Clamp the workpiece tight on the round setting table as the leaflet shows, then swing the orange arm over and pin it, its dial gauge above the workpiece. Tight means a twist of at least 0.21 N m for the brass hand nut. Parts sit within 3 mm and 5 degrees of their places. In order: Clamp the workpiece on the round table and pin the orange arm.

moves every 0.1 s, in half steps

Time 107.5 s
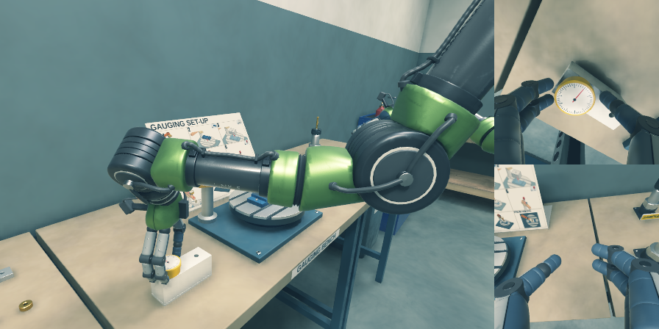C518 R605549501438557553565500576039t500471646i512527646m488528647e673538403 L469592368499600495519505598059t500539645i512463647m488463647e551529338

Lt500495500i500505500m500505500
Lt500495500i500505500m500505500
Lt500495500i500506500m500505500
Lt500495500i500506500m500505500
Lt500495500i500506500m500500499
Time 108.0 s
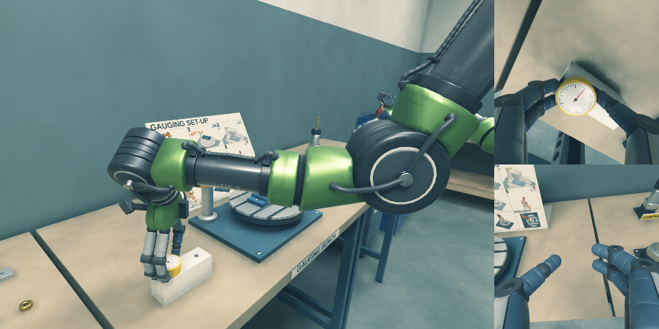C518 R605549501438557553565500576039t500471646i512527646m488528647e673538403 L469592368499600495519505598044t500531646i512471647m488470647e551529338

Lt500496499i500504499m500503499
Lt500487496i500510497m500511497
Lt500479493i500517495m500518496
Lt500477492i500519494m500519495
L502488500t500477492i500519494m500519495
L502472500
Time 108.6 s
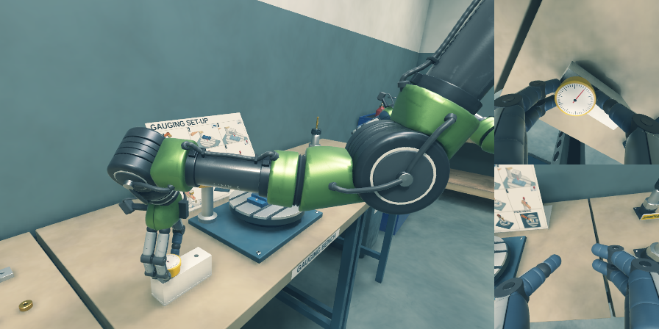C518 R605549501438557553565500576039t500471646i512527646m488528647e673538403 L469591368499600495519505598040t500529644i512472647m488471646e551529338

L502454500t500478493
L502440500
L502432500
L504428501
L511420512
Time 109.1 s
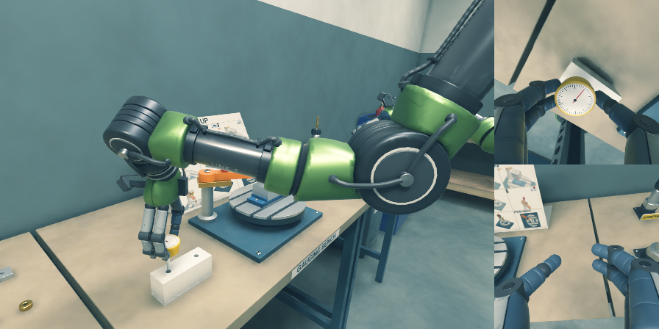C518 R605549501438557554565500576039t500471646i512527646m488528647e673538403 L469579368499600495519505598040t500529644i512472647m488471646e551529338

L523408532
L537404558
L552408581
L562420599
L568432610
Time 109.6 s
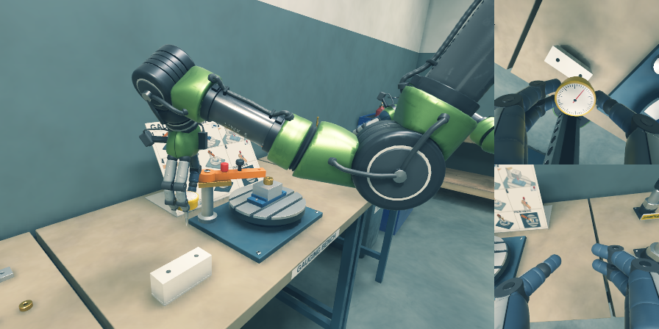C518 R605549501438557554565500576039t500471646i512527646m488528647e673538403 L476563380499600495519505598040t500529644i512472647m488471646e553530342

L571444616
L574452617502500500500
L574456619
L574462619
L575466621
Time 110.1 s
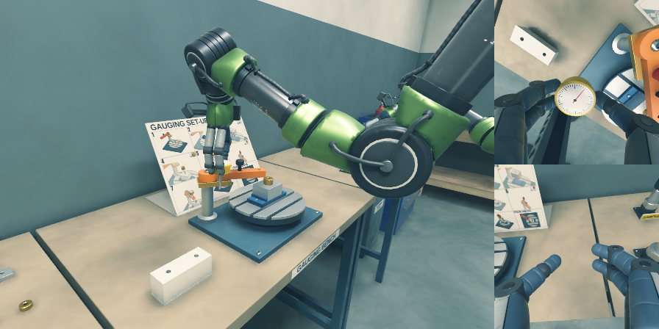C518 R605549501438557554565500576039t500471646i512527646m488528647e673538403 L491553404499600495519505598040t500529644i512472647m488471646e557530350

L575470621
L575474623
L575478623
L575486621
L574496617
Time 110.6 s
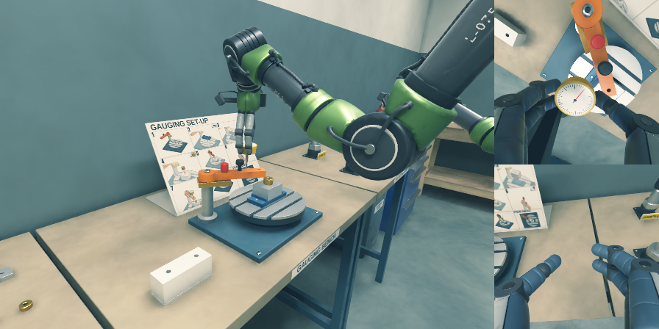C518 R605549501438557554566500576039t500471646i512527646m488528647e673538403 L507548432499600495519505598040t500529644i512472647m488471646e560528361

L565508603
L549520578
L533522548
L517516523
hold
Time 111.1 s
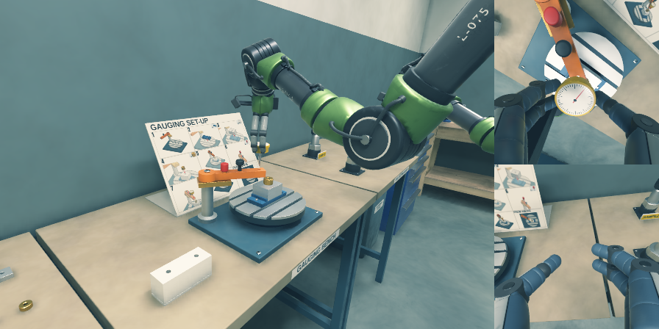C518 R605549501438557553565500576039t500471646i512527646m488528647e673538403 L515552446499600495519505598040t500529644i512472647m488471646e562526367

hold
hold
L502498498500498500500
hold
hold
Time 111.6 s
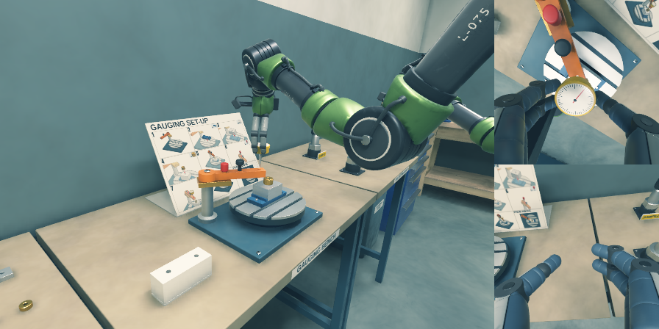C518 R605549501438557553565500576039t500471646i512527646m488528647e673538403 L515552446499600495518505598040t500529644i512472647m488471646e562526367

L500512498
L497524496498498498500
L497534496
L497532496
L500528498
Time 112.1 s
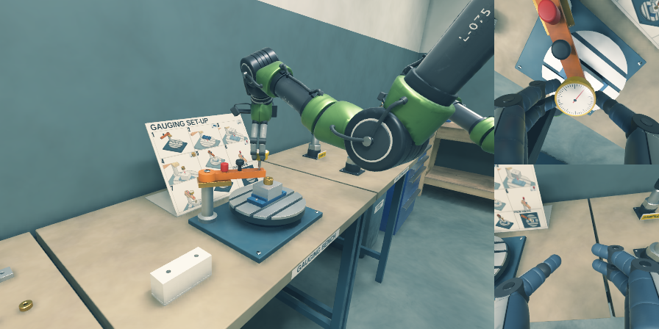C518 R605549501438557553565500576039t500471646i512527646m488528647e673538403 L515557446500600494517506598040t500529644i512472647m488471646e563526366

L500522498
L502514498
hold
hold
hold
L502512498500502500500
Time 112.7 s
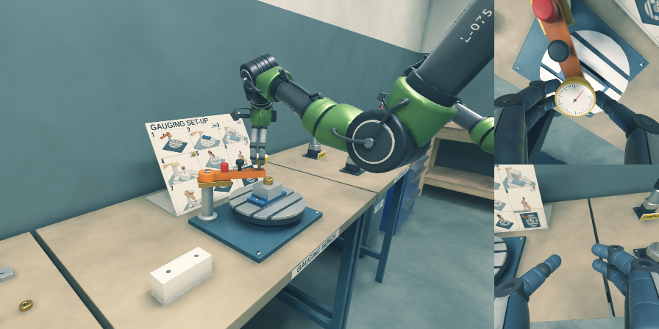C518 R605549501438557553565500576039t500471646i512527646m488528647e673538403 L515560446500600494517506598040t500529644i512472647m488471646e563527366

L502524500
L502530500498502500500
L504528497
L502518498
hold
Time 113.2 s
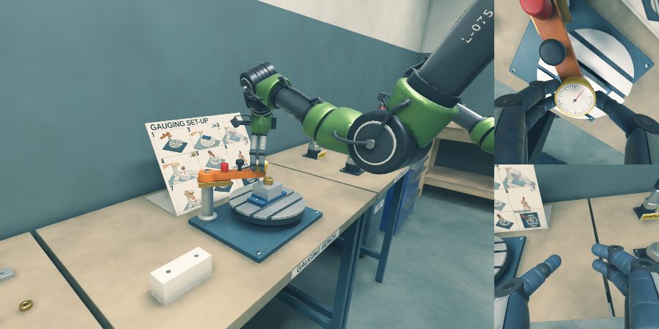C518 R605549501438557553565500576039t500471646i512527646m488528647e673538403 L515565446500600493518507598040t500529644i512472647m488471646e564527365

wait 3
Lt500484496i500515496m500515497
L502500498t500494499i500505499m500505499
L502498498t500501500i500499500m500499500
L502494498t500502500i500498500m500498500
L502480498t500503500i500497500m500497500
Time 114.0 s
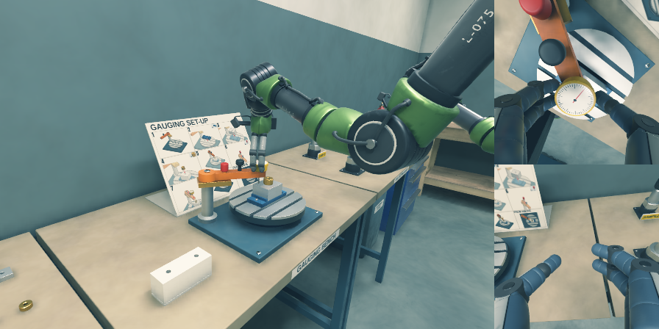C518 R605549501438557553565500576039t500471646i512527646m488528647e673538403 L515565446500600493518507598045t500531645i512470647m488469646e564527365

L501460496t500504500i500496500m500496500
L498440490503502504500t500510500i500489500m500491500
L494428479506506509500i500491500
L487428458510510516500t500506501i500494500m500495500
L481436437514516526500
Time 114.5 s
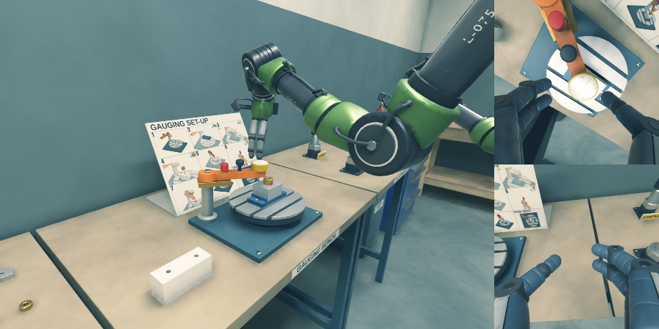C518 R605549501438557553565500576039t500471646i512527646m488528647e673538403 L514554443495600496520504598063t500541645i512460647m488461646e564528364

L473448420517520531500
L469460410520520535500
L468468407520522535500
L466476407518520537500
L466480407518522537500
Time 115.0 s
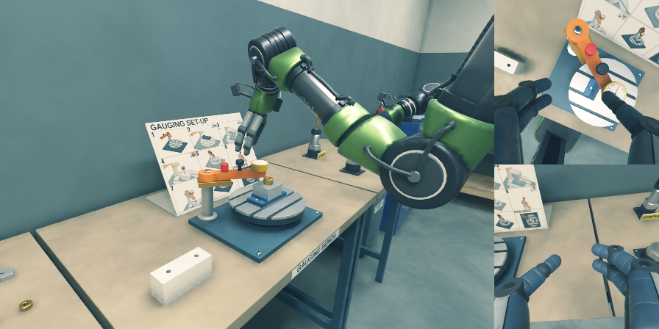C518 R605549501438557553565500576039t500471646i512527646m488528647e673538403 L506545425470594514536498593064t500541646i512460647m488460646e571534350

L466486405518520537500
L466488405520522537500
L466492405520522537500
L463494403520522537500
L463498403520520537500
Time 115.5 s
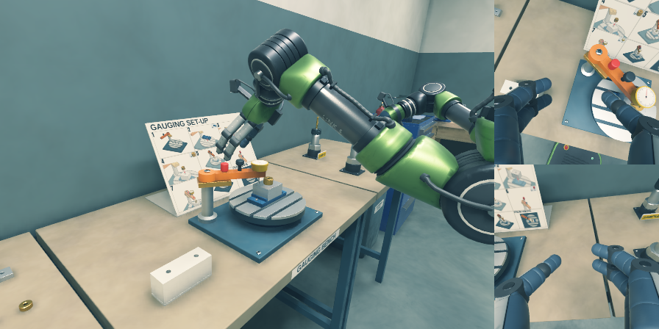C518 R605549501438557553565500576039t500471646i512527646m488528647e673538403 L498543406451581533551496586064t500541646i512460647m488460646e583537336

L461502404520520537500
L460506406518520537500
L458512409518520535500
L460520415517518533500
L464528434513514524500
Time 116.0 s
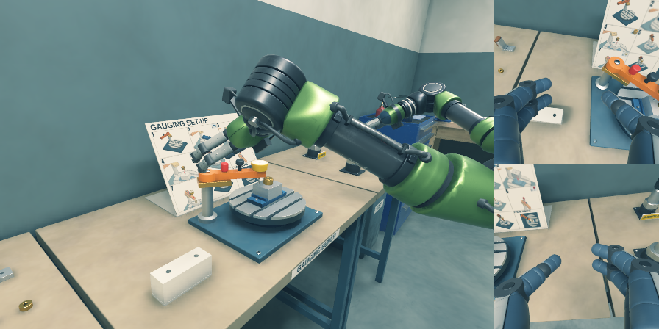C518 R605549501438557553565500576039t500471646i512527646m488528647e673538403 L490545389440563549562498578064t500541646i512460647m488460646e592538331

L472534455508508517500
L483526477
L494514489
hold
L502500498500500500500
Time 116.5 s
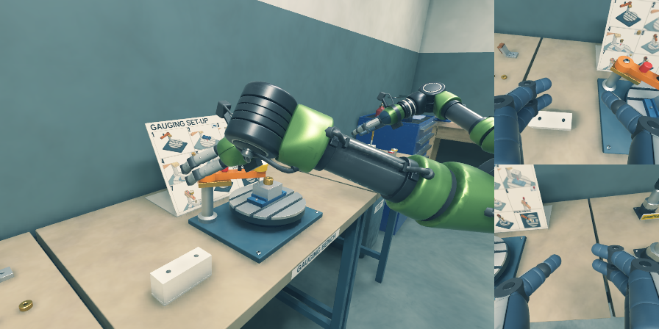C518 R605549501438557553565500576039t500471646i512527646m488528647e673538403 L486549384438557554565500576064t500541646i512460647m488460646e593538331

hold
hold
hold
hold
hold
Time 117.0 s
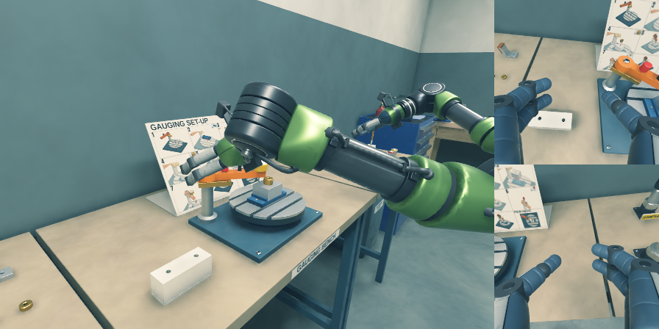C518 R605549501438557553565500576039t500471646i512527646m488528647e673538403 L486549384438557554565500576064t500541646i512460647m488460646e592538331

hold
hold
hold
hold
hold
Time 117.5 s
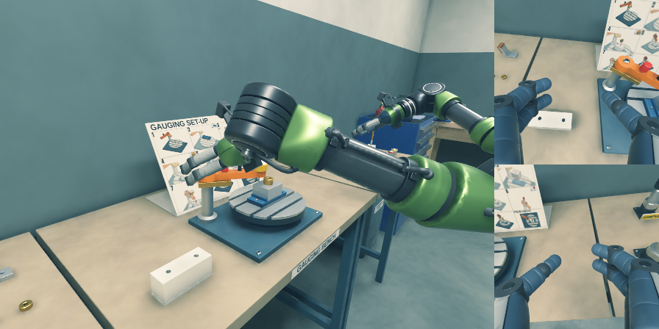C518 R605549501438557553565500576039t500471646i512527646m488528647e673538403 L486549384438557554565500576064t500541646i512460647m488460646e592538331

done
